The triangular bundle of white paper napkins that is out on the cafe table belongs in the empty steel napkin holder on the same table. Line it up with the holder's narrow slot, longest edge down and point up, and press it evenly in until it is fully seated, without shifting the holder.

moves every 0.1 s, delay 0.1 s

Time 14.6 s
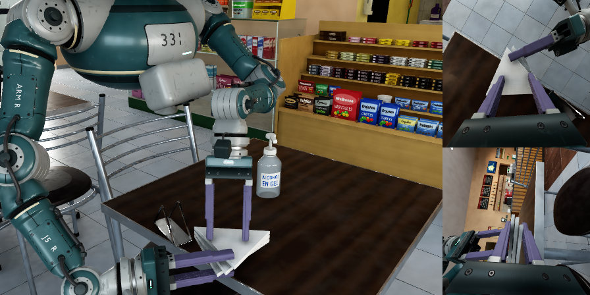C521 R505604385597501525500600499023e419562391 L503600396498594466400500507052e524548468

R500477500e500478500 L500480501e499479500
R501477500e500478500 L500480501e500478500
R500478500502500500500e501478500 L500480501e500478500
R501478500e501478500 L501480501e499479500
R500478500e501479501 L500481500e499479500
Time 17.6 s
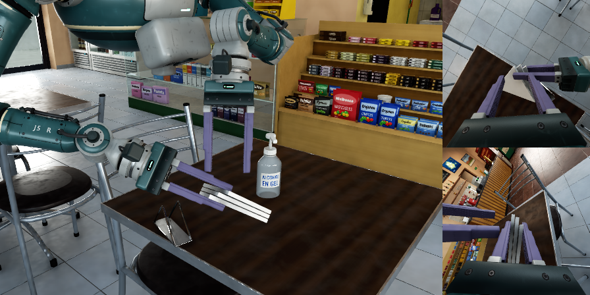C521 R502580395591539486459578453023e395540403 L502568397497594467400500507052e527523466

R482489527484507508500
R480493524484508509500
R480494522485508509500
R480494522485508509500
R480495521484508509500
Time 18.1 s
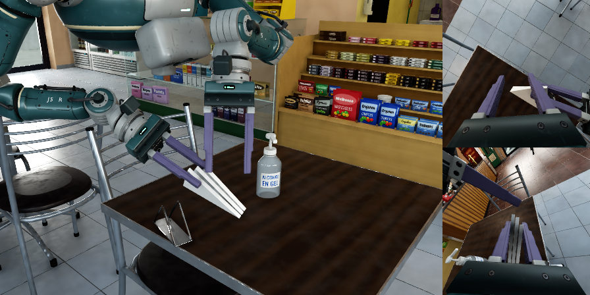C521 R491575408579546460439553441023e388539431 L503569396498594466400500507052e526523466

R480496521484508509500
R481496520484508510500
R481496518484508510500
R483497516484507509500
R485498514484507509500
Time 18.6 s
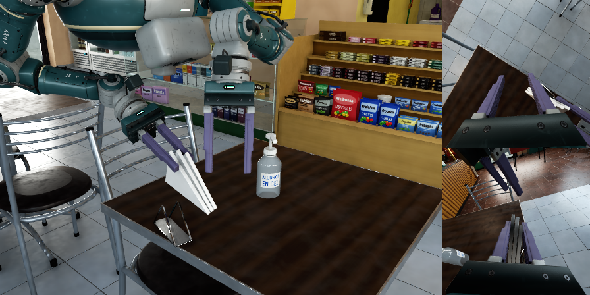C521 R482574417565545439425527439023e389532449 L503569396498594466400500507052e526523466

R487499512485507509500
R489500509486507508500
R491503507490505506500
R494504505494503504500
R497504503497501502500
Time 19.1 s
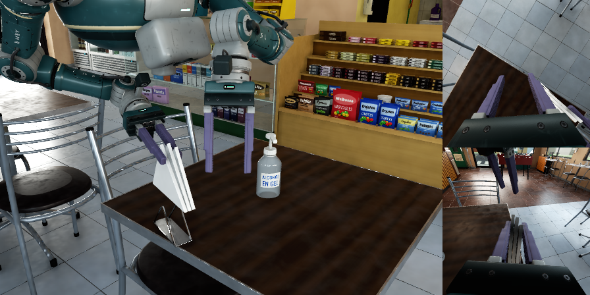C521 R475574423552537423417502445023e395531456 L503569396498594466400500506052e526523466

hold
hold
hold
R500503500
R500506499
R500510499499501501500
